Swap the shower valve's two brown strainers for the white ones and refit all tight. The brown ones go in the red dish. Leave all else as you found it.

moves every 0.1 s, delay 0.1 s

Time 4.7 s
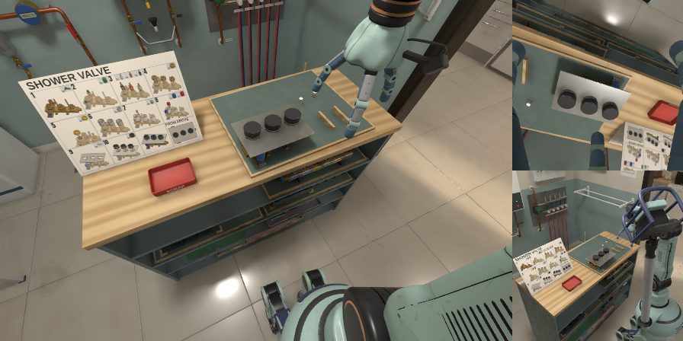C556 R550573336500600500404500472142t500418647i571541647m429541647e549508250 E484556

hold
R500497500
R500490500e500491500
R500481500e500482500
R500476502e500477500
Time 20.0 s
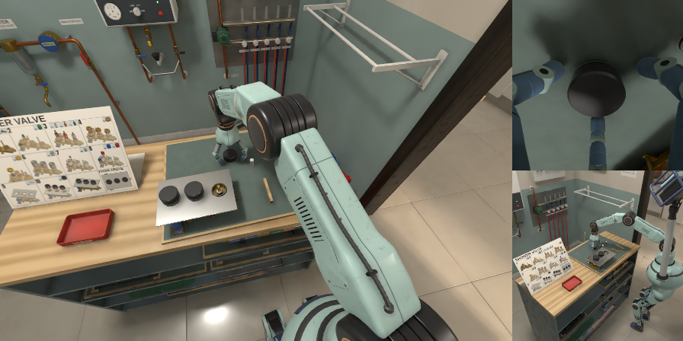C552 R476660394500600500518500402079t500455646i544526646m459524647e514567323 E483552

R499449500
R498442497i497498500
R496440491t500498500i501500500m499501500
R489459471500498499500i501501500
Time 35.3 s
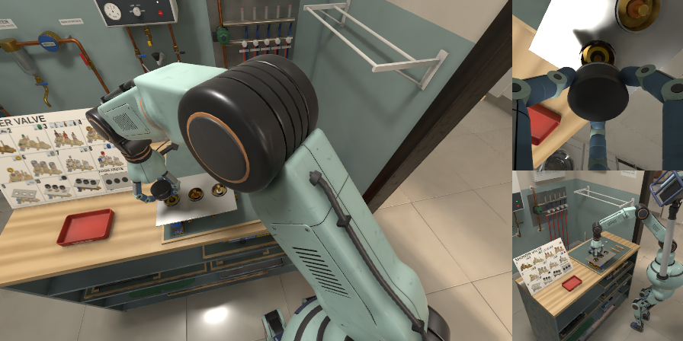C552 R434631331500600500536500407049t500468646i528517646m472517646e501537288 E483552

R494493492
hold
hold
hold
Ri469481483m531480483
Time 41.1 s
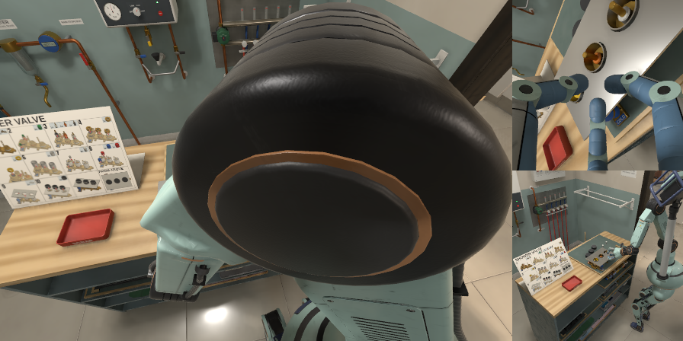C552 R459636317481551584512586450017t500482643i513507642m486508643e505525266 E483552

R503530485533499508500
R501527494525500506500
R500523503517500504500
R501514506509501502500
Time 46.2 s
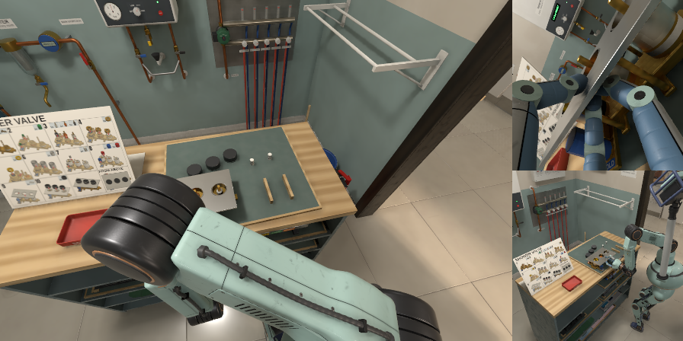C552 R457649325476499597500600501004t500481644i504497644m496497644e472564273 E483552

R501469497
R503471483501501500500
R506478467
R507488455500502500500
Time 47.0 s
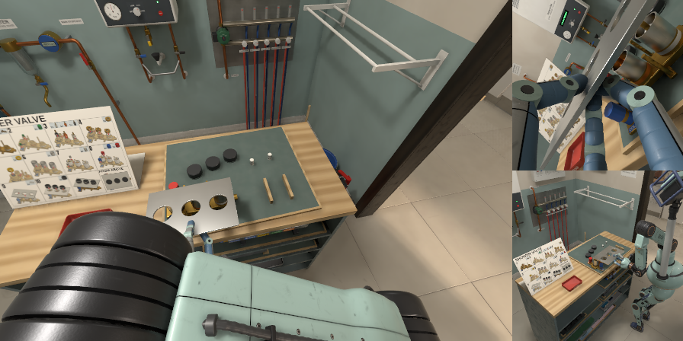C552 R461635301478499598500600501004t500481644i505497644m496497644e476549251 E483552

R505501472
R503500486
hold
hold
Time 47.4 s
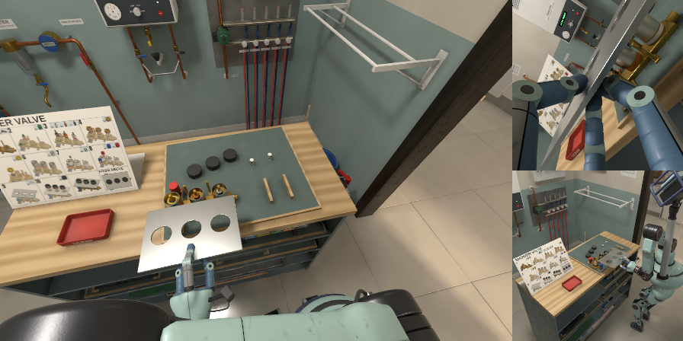C552 R464635289480500598500600500003t500481644i505497645m496497644e476549239 E483552

hold
B500502500
B501505500
B502510500
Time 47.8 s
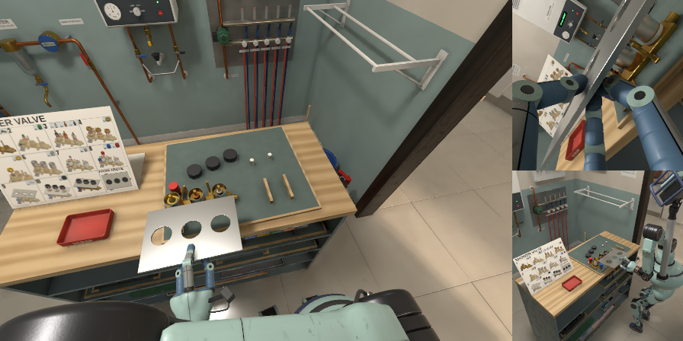C552 R464635289480500598500600500003t500481644i505497645m496497644e476549238 E483552

B502514500
R499500500 B502518500
B503522500
B504525500
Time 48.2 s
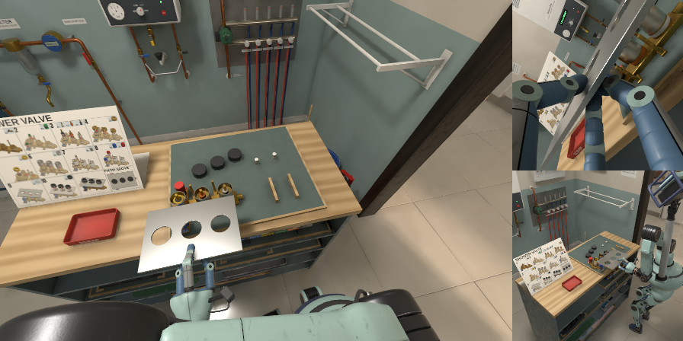C552 R464635289480500598500600500003t500481644i505497645m496497644e476550238 E483552

B504528500
B504531500
B504533500
B505535500
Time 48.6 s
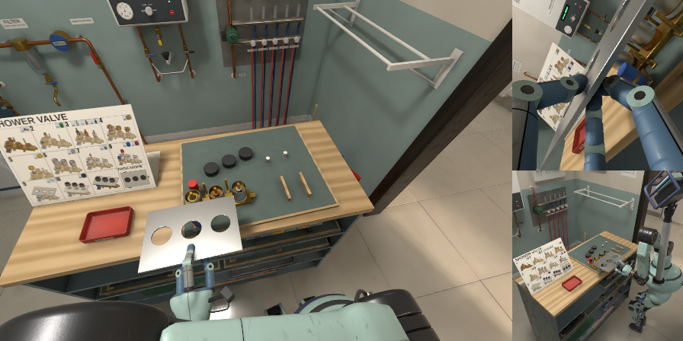C552 R464635289480500598500600500003t500481644i505497645m496497644e476550238 E483552

B505537500
B505537500
B506538500
B506538500
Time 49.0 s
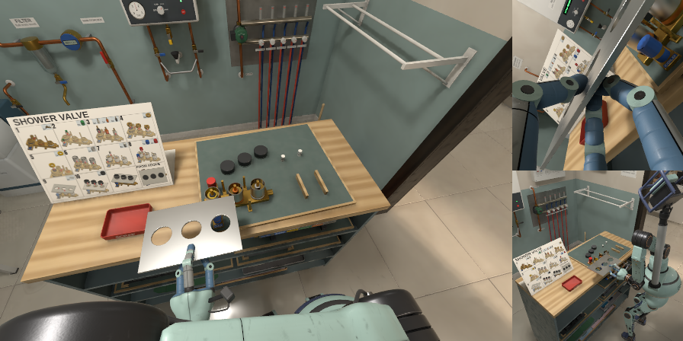C552 R464636289480500598500600500003t500481644i505497645m496497644e476550238 E483552

B505538500
B505538500
B505536500
B505534500
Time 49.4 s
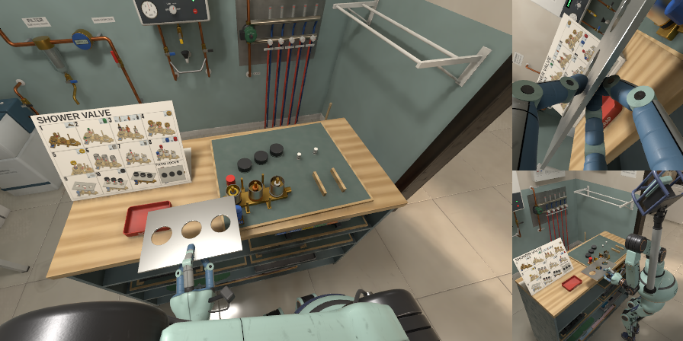C552 R464636289480500598500600500003t500481644i505497645m496497644e476550239 E483552

B505533500
B504530500
B504528500
B503524500
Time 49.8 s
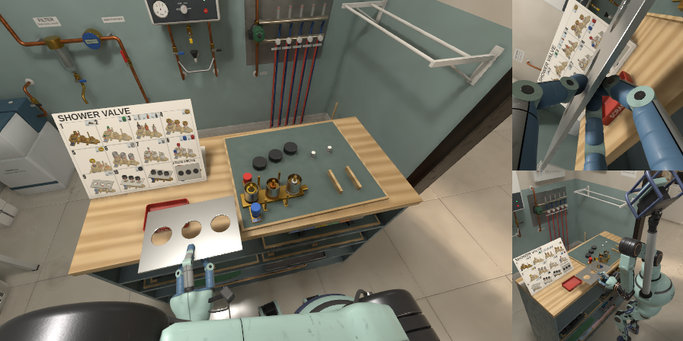C552 R464636289480500598500600500003t500481644i505497645m496497644e476550238 E483552

B503521500
B502517500
B502514500
B502510500
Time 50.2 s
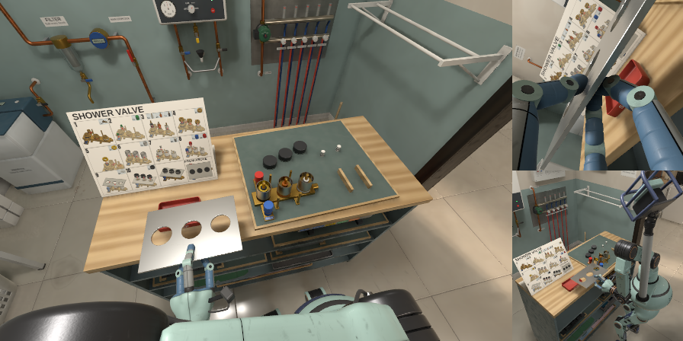C552 R464636289480500598500600500003t500481644i505497645m496497644e476550239 E483552

B501505500
hold
hold
hold
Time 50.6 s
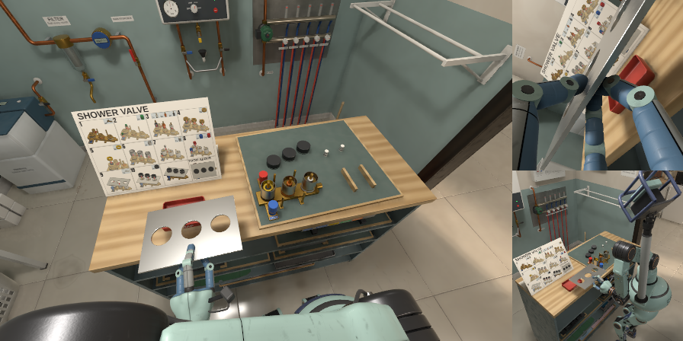C552 R464636289480500598500600500003t500481644i505497645m496497644e476550238 E483552

hold
R490501499
R479503498
R466506497m536484464
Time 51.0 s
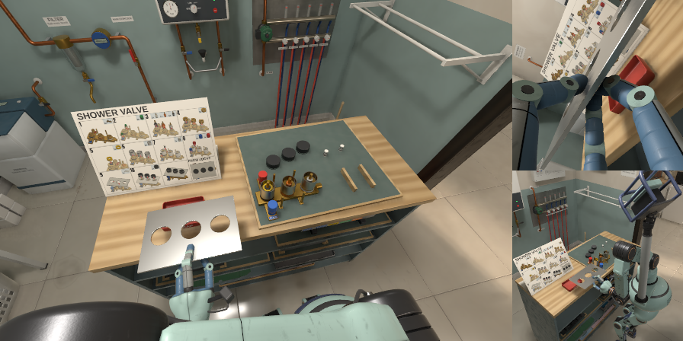C552 R462636289480500598500600500003t500481644i505497645m496497645e476550239 E483552

R457508497
R453509496
R451509496t500526484
R450509496
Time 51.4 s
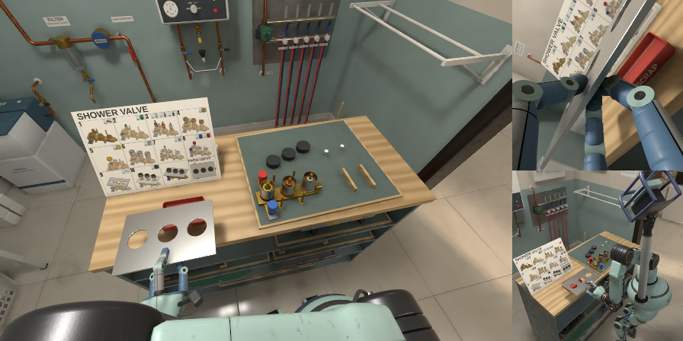C552 R445639287481500598500600500003t500481644i504497645m496497645e472555239 E483552

R448509496
R449509495
R449509495500498500500
R450508495
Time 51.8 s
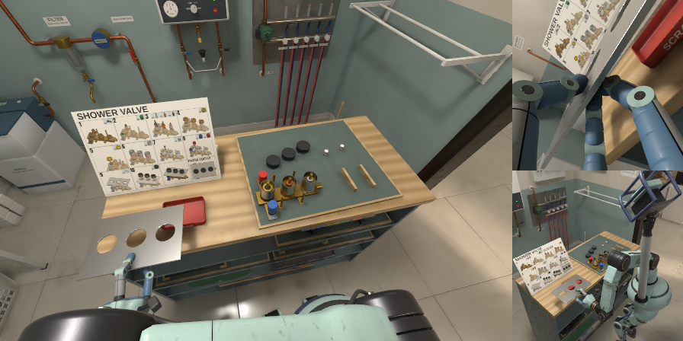C552 R423643286481500598500600500003t500482644i504497645m496498645e467564239 E483552

R451509496
R455517496
R460527496
R475538497
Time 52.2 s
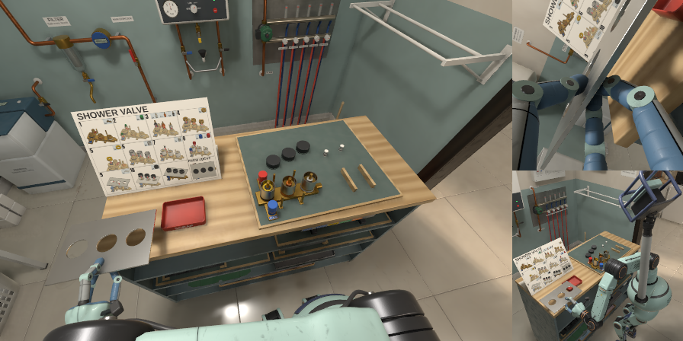C552 R403648284481501598500600499003t500482644i504497645m496498645e462577238 E483552

R491543499
R499539500i463484463
R500531500
R500523499
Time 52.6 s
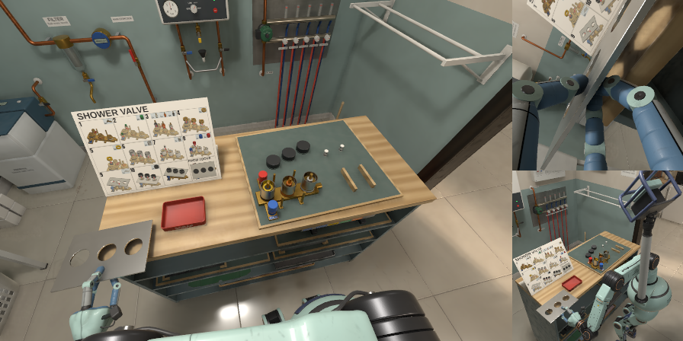C552 R396667283480501598500600499003t500482644i504497645m496498645e459599236 E483552

R501517499
R501509500
hold
hold
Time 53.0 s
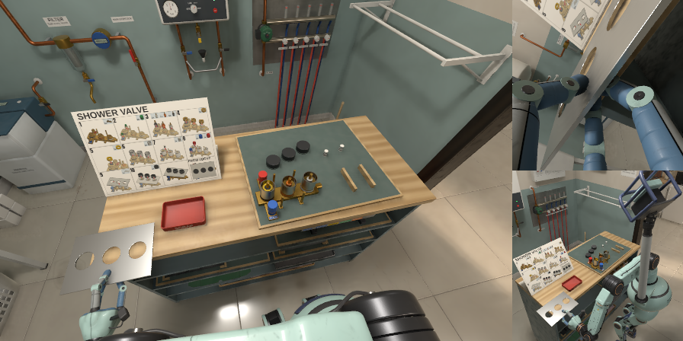C552 R396672283480500598500600500003t500482644i504497645m495497645e459604236 E483552

Rt500514493i479491484m522491484
R501503500t500501500i499500500m501500500
Rt500498500i502501500m498501500
R500503500t500497500i503503500m497503500
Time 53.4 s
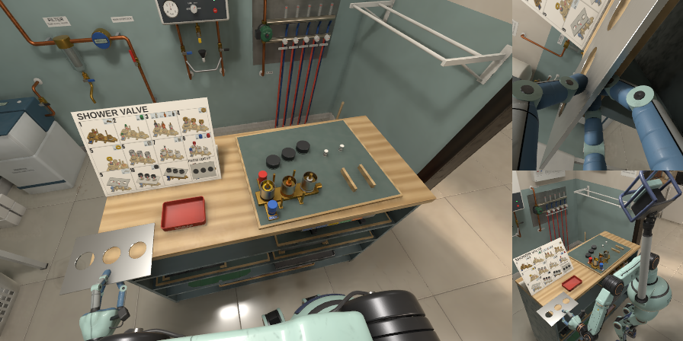C552 R396672283480500598500600500007t500479645i506497645m494497646e459604236 E483552

Rt500491500i512510500m488510500
R500501500499500500500t500488501i515513501m485513501
Rt500487501i513512501m487512501
R500500500t500497501i508508501
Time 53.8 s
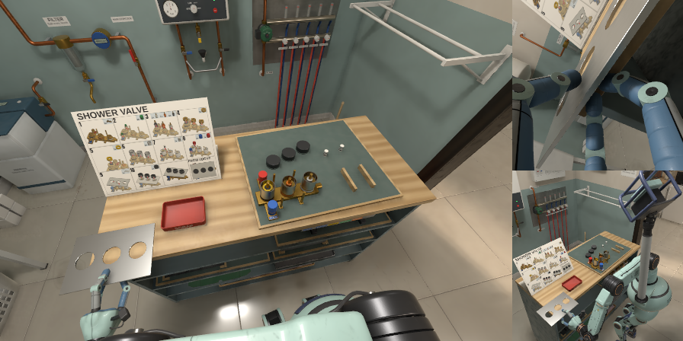C552 R396673283480500598500600500024t500471646i514505645m485505646e459604236 E483552

R501499495t500504501m497504501
R503497485t500509500
R505494475499500499500t500507500
R507491468497500499500
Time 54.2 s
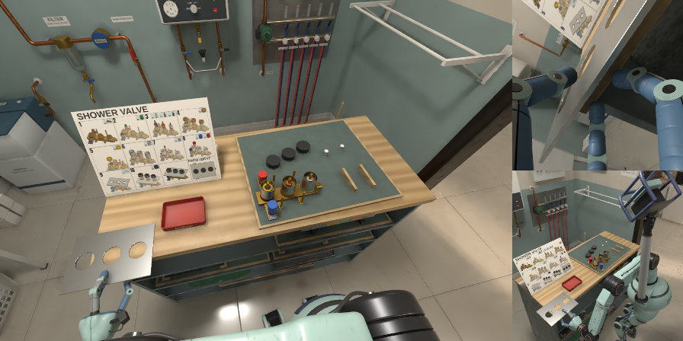C552 R396672280479501598500600499038t500470647i522512646m478512647e459603234 E483552

R507478473489501499500
R506458487476503499500
R508450504470507506500
R513454518471514517500
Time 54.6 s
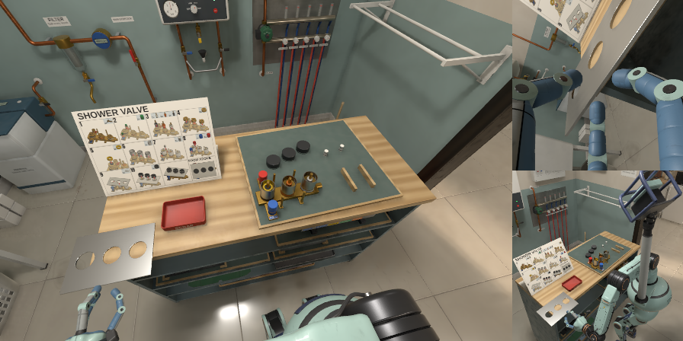C552 R400660270481523595500597476035t500474647i522512646m478513647e464575232 E483552

R515460527472520523500
R515464529473521524500
R515463530474520524500
R516463531474520524500
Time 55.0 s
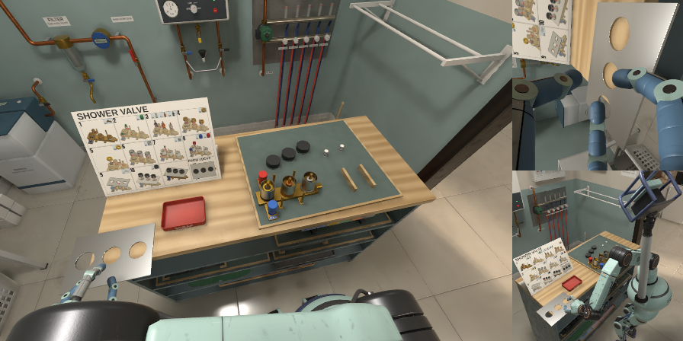C552 R405646279491552585466578448035t500474647i522512646m478513647e472554242 E483552

R518466530475521523500
R521471527478522522500
R524479522482525521500
R529489518487531518500
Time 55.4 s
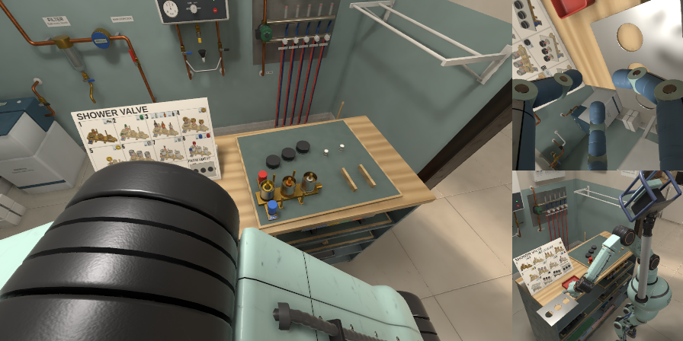C552 R413633291490576564427539443035t500474647i522512646m478513647e489534256 E483552

R533496515490536515500
R534499513492536514500
R534499512492536514500
R535499513491536514500
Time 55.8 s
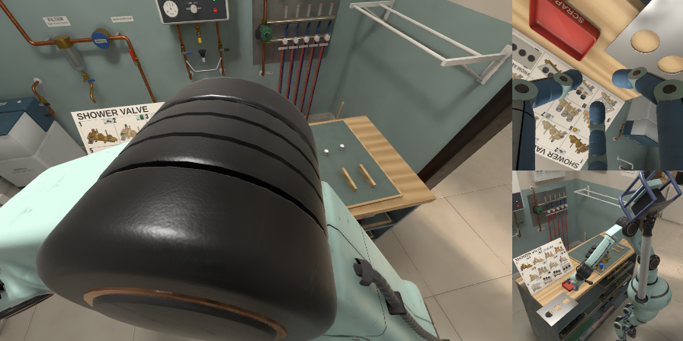C552 R427630298498584554402509482035t500474647i522512646m478513647e499528261 E483552

R535499513491536514500
R534499513492535514500
R535500513492535514500
R536500513492535514500
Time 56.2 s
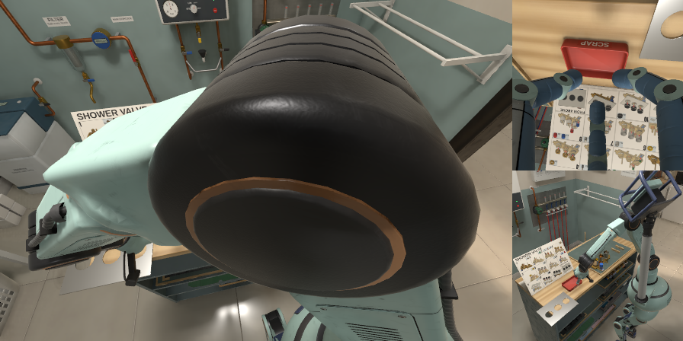C552 R442630303504591541407488535035t500474647i522512646m478513647e509522266 E483552

R536499513491535514500
R535499512491534514500
R536499513492536514500
R535500513493536513500
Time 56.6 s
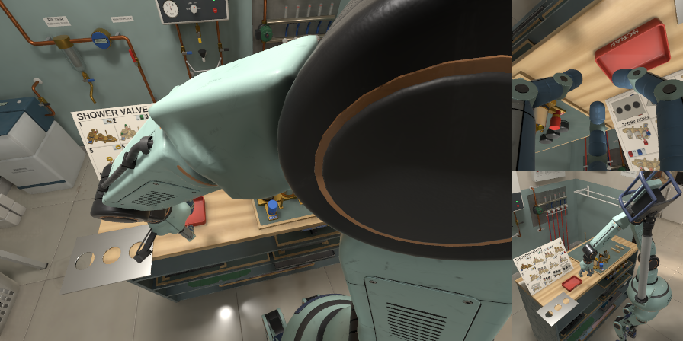C552 R458630308501596527442479578035t500474647i522512646m478513647e522517268 E483552

R534500513494537510500t500498500i502502500m498501500
R532501512496537506500
R531502512497538503500
R532502513497539503500i501500500
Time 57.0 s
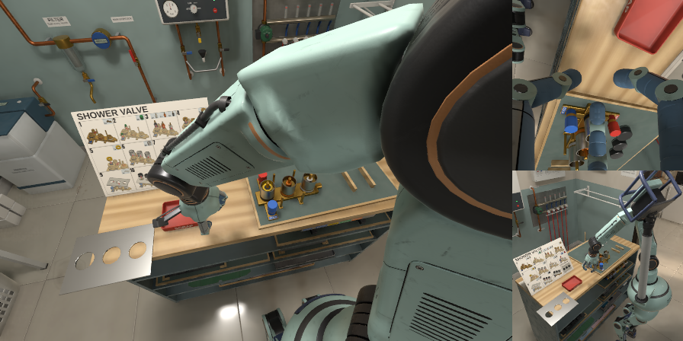C552 R474631314499598518502482598039t500472647i524514646m476513647e533514268 E483552

R532502513497539503500
R531502512497538502500
R531501513497538502500
R531501513497538503500
